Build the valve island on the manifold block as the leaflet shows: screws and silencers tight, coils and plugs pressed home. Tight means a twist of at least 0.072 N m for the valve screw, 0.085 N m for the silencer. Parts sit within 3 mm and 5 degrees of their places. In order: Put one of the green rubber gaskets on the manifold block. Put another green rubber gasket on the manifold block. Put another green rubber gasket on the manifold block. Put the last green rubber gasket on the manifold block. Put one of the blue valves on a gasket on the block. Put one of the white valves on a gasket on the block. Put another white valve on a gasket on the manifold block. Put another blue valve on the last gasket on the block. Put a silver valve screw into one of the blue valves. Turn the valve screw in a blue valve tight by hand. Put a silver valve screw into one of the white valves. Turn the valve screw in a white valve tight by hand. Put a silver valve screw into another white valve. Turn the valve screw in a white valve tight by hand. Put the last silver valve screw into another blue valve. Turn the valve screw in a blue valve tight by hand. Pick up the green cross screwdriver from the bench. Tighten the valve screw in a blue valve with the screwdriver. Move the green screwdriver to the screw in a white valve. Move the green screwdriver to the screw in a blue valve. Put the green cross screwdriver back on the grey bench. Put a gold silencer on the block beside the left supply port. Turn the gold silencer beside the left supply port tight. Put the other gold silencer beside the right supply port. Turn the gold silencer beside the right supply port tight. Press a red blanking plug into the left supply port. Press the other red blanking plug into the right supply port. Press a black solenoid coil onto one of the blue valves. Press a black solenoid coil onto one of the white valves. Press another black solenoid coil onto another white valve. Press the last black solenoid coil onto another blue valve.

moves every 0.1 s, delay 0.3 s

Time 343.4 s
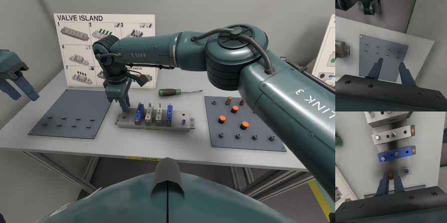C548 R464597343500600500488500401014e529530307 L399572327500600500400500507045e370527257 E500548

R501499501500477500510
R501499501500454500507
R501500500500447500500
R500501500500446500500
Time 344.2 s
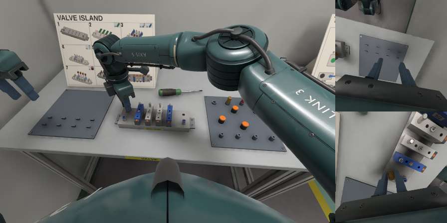C548 R465597343500600500563500423021e529530307 L399572327500600501400500507045e370527257 E500548

R500500500500445501500
R500500500500445501500
R500500500501446500500
R499500500501446500500
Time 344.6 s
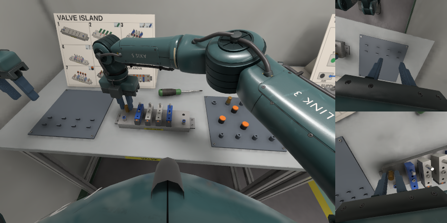C548 R465597343501600500600499494021e529532307 L399572327500600500400500507045e370527257 E500548

R500500500500446501500
R500500500500445501500
R500500500500445500500
R500500500500446500500
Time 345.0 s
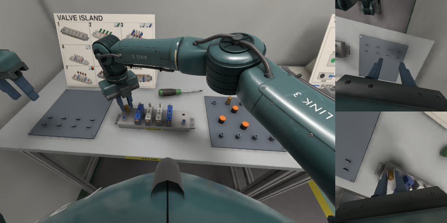C548 R465597343501600501572499569021e529533308 L399572327500600500400500507045e370527257 E500548

R500500500500446500500
R500500500500446500500
R499500500500445500500
R500500500500446501500
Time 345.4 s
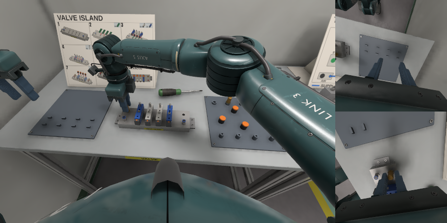C548 R465597343500600501499499600021e530534308 L399572327500600500400500507045e370527257 E500548

R500500500500445501500
R500500500500445500500
R500500500500446500500
R500500500500446500500
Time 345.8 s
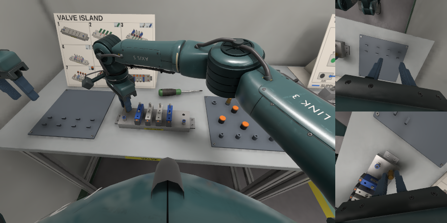C548 R465597343500600501426500567021e530535308 L399572327500600500400500507045e370527257 E500548

R500500500500446500500
R500500499500445501500
R500500500500446501500
R500500501500449500487
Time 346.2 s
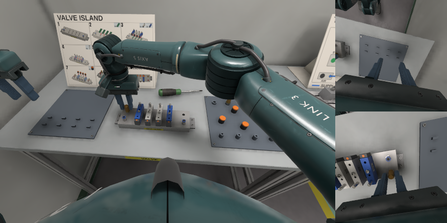C548 R465597343500600500400500491021e530536308 L399572327500600500400500507045e370527257 E500548

R500500500500469500500
R500501499500493500500
R501501500500521500500
R501501500500543500500
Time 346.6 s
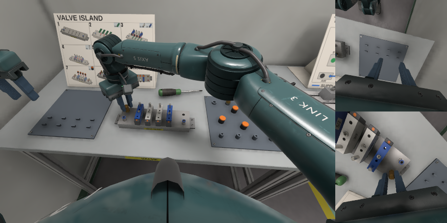C548 R464597343500600500434500425015e530537308 L399572327500600500400500507045e370527257 E500548

R501501499500554499500
R501501499500556499500
R501501499500556499500
R501501499500556500500
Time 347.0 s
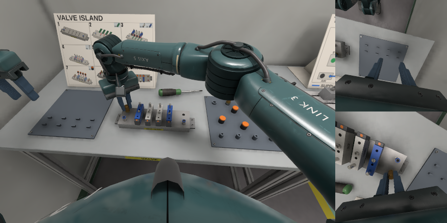C548 R464597343500600500411500455014e530537308 L399572327500600500400500507045e370527257 E500548

R500501499499556500500
R500501499499556500500
R500500499500555500500e500495500
R500500499499555500500
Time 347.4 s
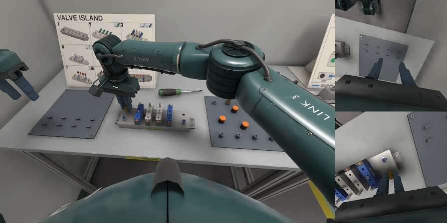C548 R465597343500600501407500536014e531536308 L399572327500600500400500507045e370527257 E500548

R499500500499554500500
R499500500500554499500
R499500500500555500500
R499500500500555500500
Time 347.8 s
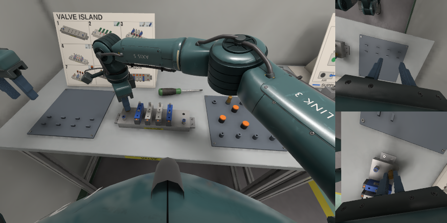C548 R465596343500600501464499593014e530534308 L399571327500600500400500507045e370527257 E500548

R499500501500555500500
R499500501500555500500
R499500501500555500500
R500500501500555500500
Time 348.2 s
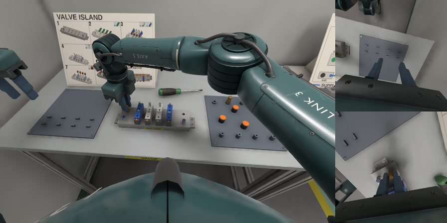C548 R465596343500600501545499589014e530533308 L399571327500600501400499507045e370527257 E500548

R500500501500555500500
R500500502499554500500
R500500502499554500500
R500500502500555499500
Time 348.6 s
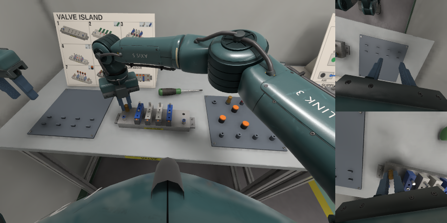C548 R465596342500600501596499527014e530532308 L399571327500600500400500507045e370527257 E500548

R501500502500555499500
R501500502500555499500
R501500501500555499500
R501500501500555499500
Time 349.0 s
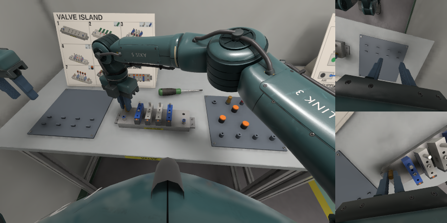C548 R464597342500600500585500448014e529531307 L399571327500600501400500507045e370527257 E500548

R501500501500554499500
R502500501500550499500
R502500501499532499500
hold
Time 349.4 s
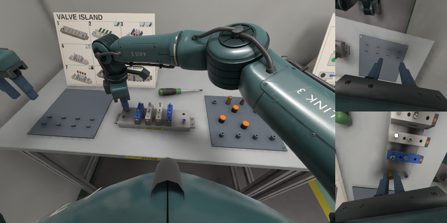C548 R464597343500600501519501402014e529530307 L399571327500600500400500507045e370527257 E500548

hold
R501500500500500500500
hold
hold
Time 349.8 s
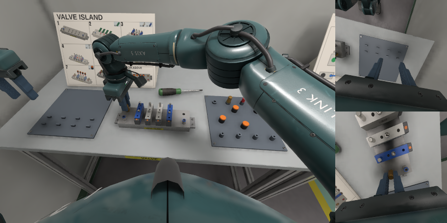C548 R464597343500600500481500402014e529529307 L399571327500600500400500507045e370527257 E500548

R502500500500477500510
R502500500500453500507
R500500500500445500500
R499500500500445500500
R499500500500445500500
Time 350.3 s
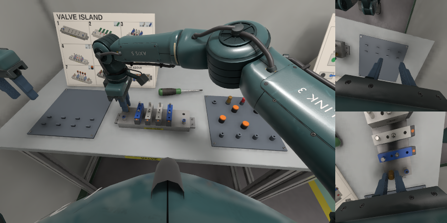C548 R465597343500600500504500400023e529529307 L399571327500600500400500507045e370527257 E500548

R500500500500445500500
R500500500500445500500
R500500500500445501500
R500500500500446501500
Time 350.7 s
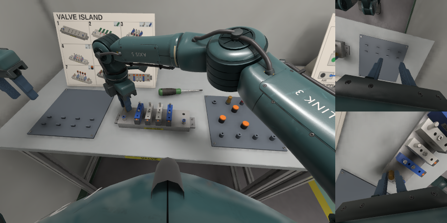C548 R465597343501600500576500436021e529531307 L399571327500600500400500507045e370527257 E500548

R501500500501445500500
R500500500501445500500
R500500500500445500500
R500500500500445501500
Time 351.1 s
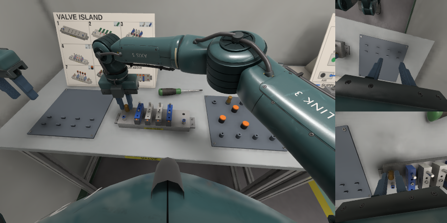C548 R465596343501600500599499512021e529532307 L399571327500600500400500507045e370527257 E500548

R500500500500445501500e501498501
R500500500500445500500
R499500500500446500500
R500501500500446500500
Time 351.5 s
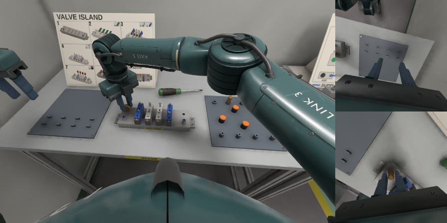C548 R465597343500600501557499582021e530534308 L399571327500600500400500507045e370527257 E500548

R500500500500445500500
R500500500500445501500
R500500500500445501500
R500500500500445500500
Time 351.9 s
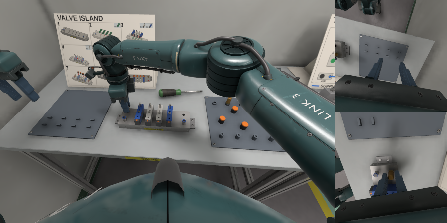C548 R465598343501600501479500598021e530535308 L399573327500600500400500507045e370527257 E500548

R500500500500445500500
R500500500500445500500
R500500500500446500500
R500500500500446501500
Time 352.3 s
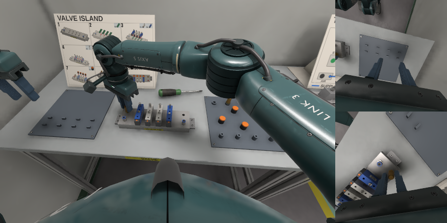C548 R465598343500600500414500550021e530536308 L399572327500600500400500507045e370527257 E500548

R500500500500445501500
R500500500500445500500
R500500500500449500500
R500500500500468500500
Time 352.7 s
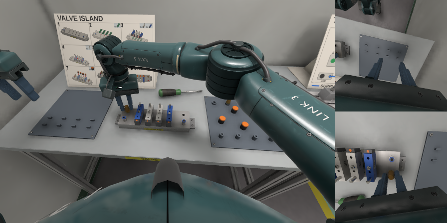C548 R465598343500600500405500470021e530537308 L399572327500600500400500507045e370527257 E500548

R500500500500489500500
hold
R500500500500500500487
hold
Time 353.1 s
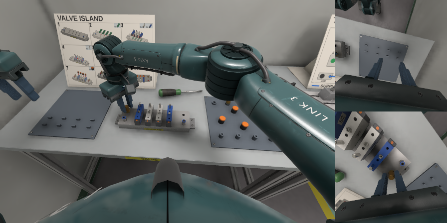C548 R465598343500600500437500422021e530537308 L399572327500600500400500507045e370527257 E500548

R500500500
hold
R500500501500504500500
R500500501500523500500
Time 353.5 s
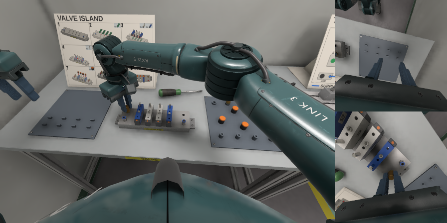C548 R465598343500600500438500422014e530537308 L399572327500600500400500507045e370527257 E500548

R500500501501544500500
R500500501500553500500
R500500501500555500500
R500500501500555499500
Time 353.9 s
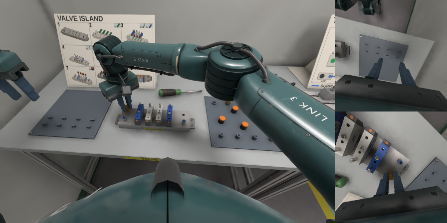C548 R465598343500600500421500439014e530537308 L399572327500600501400500507045e370527257 E500548

R500500501500555499500
R500500501500555500500
R500500501500555500500
R500500501500555499500
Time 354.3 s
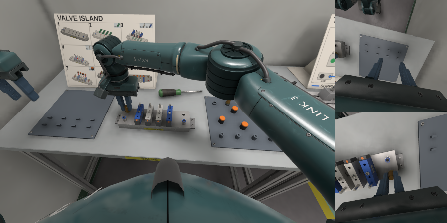C548 R464598343500600500401500517014e530537308 L399572327500600501400500507045e370527257 E500548

R500500501500554499500
R500500501500554500500
R500500501500555500500
R500500501500555499500
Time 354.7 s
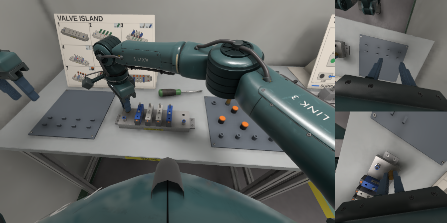C548 R464598343500600500445500584014e530536308 L399572327500600501400500507045e370527257 E500548

R500500500500555499500
R500500500500555499500
R500500500500554500500
R500500500500554500500e499493499
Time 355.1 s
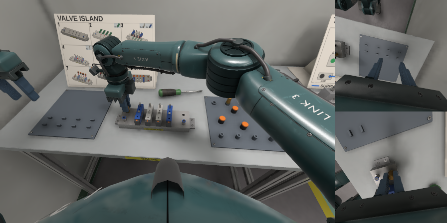C548 R464598343500600501525499597014e530535308 L399572327500600501400500507045e370527257 E500548

R500500500499554499500
R500500500499555499500
R500500500500555500500
R500500500500554500500
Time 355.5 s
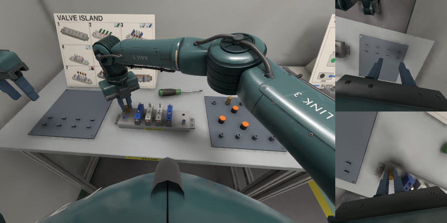C548 R465597343500600501588499548014e530533308 L399572327500600500400500507045e370527257 E500548

R500500500500554499500
R500500500500555499500
R500500500499555500500
R500500500500554500500
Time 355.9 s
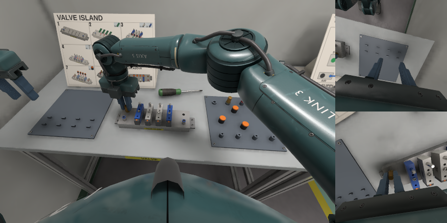C548 R465597343500600501595500468014e529532307 L399572327500600501400500507045e370527257 E500548

R500500500500554499500
R500500500499555500500
R500500500499551500500
R500500500500532500500
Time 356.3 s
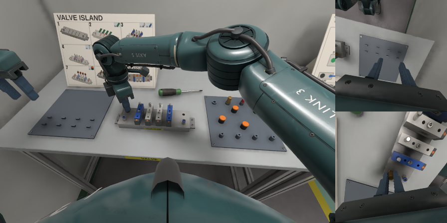C548 R465597343500600501540501408014e529530307 L399572327500600500400500507045e370527257 E500548

R500499500500512500500
hold
hold
hold
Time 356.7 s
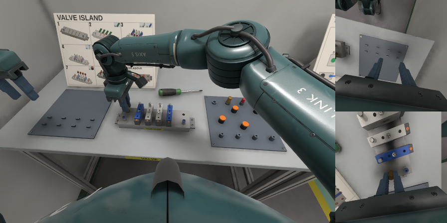C548 R465597343500600501482501402014e529529307 L399572327500600500400500507045e370527257 E500548

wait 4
R500498501500477500510
R500498501500454500507
R500498501500446500500
R500498501500446500500
R500498501500446500500
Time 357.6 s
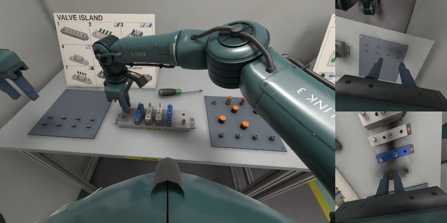C548 R465597343500600500495500400014e529529307 L399572327500600500400500507045e370527257 E500548

R500500499500445500500
R500501499500445500500
R500501500500445500500
R500501500500445501500
